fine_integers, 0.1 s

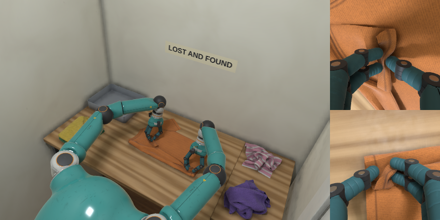R 554 -120 828, -48 0 -88, 0 100 0, 15, tips 0 -17 145, 12 15 146, -12 16 146. L 604 170 828, -24 0 -97, 84 -50 -21, 3, tips 0 10 144, 12 -11 146, -12 -10 145. Base. Camera -229 -465 1885, 65 43 -63, 58 -81 4
55429,-12014,82787,-17,-26381,5,1497,0,-1667,14537,1151,1489,14605,-1152,1589,14623,60440,16982,82850,-25985,-15005,3225,316,0,974,14366,1152,-1079,14552,-1151,-1024,14526,0,0,0

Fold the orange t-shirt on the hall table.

55567,-12499,82974,-9,-26627,-25,3162,0,-2567,14537,1152,2489,14605,-1151,2889,14622,61636,16303,83035,-26350,-15216,2362,2492,0,2374,14566,1151,-2179,14652,-1151,-2224,14626,1,-13,0
